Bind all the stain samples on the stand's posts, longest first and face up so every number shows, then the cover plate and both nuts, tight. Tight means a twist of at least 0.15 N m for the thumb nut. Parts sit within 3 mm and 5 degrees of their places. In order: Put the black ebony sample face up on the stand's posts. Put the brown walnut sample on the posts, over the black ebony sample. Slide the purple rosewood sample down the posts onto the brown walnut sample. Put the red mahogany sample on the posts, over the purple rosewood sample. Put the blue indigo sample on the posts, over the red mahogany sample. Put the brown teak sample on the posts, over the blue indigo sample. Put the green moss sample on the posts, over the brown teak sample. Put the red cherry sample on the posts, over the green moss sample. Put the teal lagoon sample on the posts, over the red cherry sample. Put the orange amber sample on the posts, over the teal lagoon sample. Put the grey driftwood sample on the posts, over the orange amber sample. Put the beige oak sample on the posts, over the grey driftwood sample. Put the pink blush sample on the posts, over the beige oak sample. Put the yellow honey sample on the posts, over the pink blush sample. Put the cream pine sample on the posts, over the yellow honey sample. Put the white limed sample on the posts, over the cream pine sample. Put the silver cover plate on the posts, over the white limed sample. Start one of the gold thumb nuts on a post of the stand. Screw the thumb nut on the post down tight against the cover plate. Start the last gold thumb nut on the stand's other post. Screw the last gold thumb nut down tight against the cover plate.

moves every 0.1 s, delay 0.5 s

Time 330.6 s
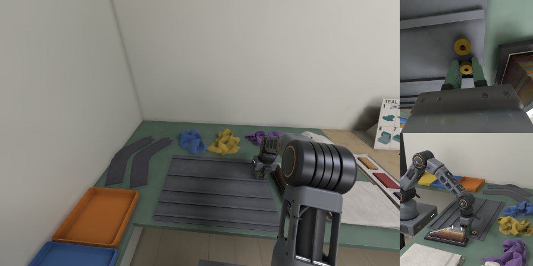C536 R576655371500600500600500498024e558559303

R500488500
R500481500
R500477499
R500470500
R500464500
R505460498
R513460495
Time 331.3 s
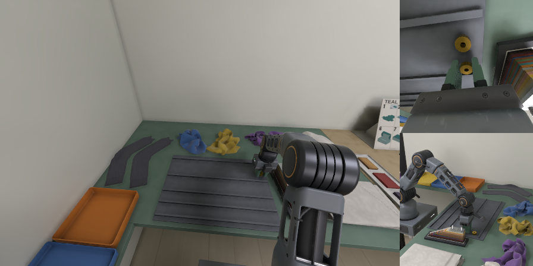C536 R576652371500600500600500498023e558558302

R525470488500500500500
R533481483
R535492481
R532499482
R527503485
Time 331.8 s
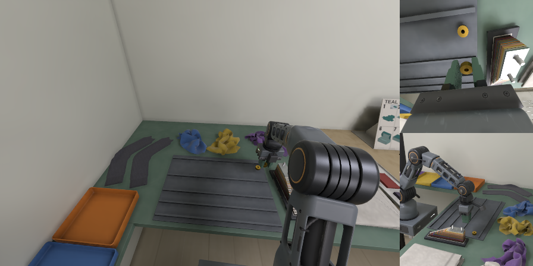C536 R577634371500600500600500498023e556554295

R522504488
R514506492
R507507495
R503506498
R501504499
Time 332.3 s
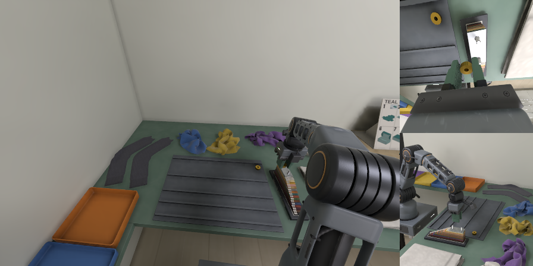C536 R594628362499600500600501498023e560551289

hold
hold
hold
R500500501
R500501502
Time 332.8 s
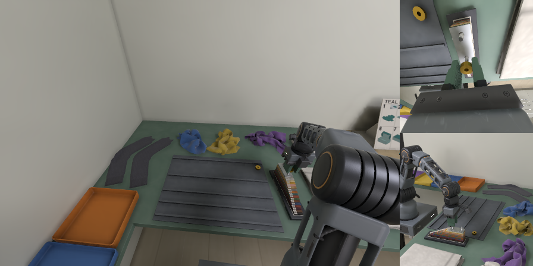C536 R599631359500600500600500498023e563551288

R501503502
R501503501
R500502500
R500502500
R500502500
hold
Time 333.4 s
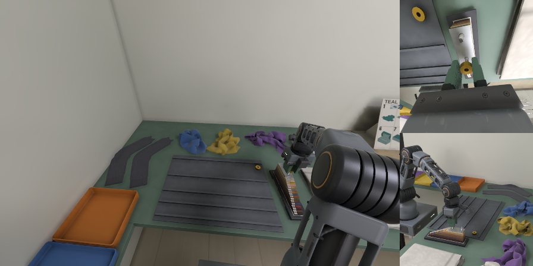C536 R599631359500600500600500498023e563551289

hold
hold
hold
R500501500
hold
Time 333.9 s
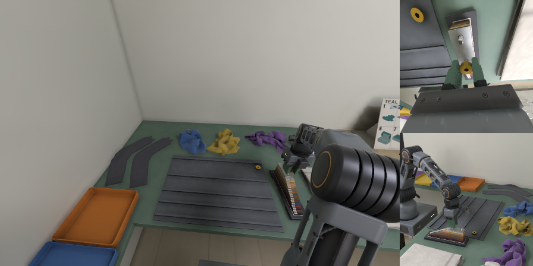C536 R599632359500600500600500498023e563552289

R500501500
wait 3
R500501500
R500502500
R500502500
R500502500
hold
hold
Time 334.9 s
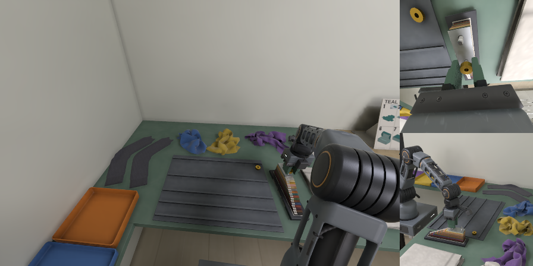C536 R599633359500600500600500498023e563552289

hold
hold
R500501500
R500502500
hold
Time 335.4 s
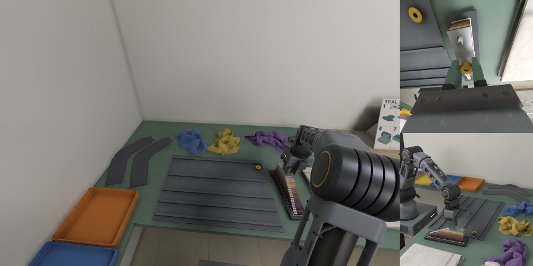C536 R599634359500600500600500498023e563552290

hold
R500502500
hold
R500503500
R500504500
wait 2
R500503500500507500500
R501502500500516500500
R501502500500524500500
R501502500500530500500
R501502501500537500500
